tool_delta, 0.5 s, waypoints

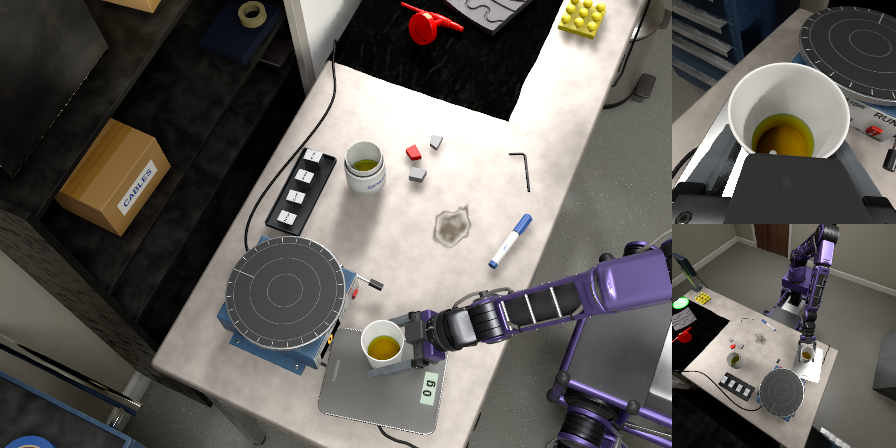R -71 1361 438, -81 58 -1, -2 0 100, 66. Camera 1461, -9 89 45, 99 10 0

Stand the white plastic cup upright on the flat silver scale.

R465480522508500495495
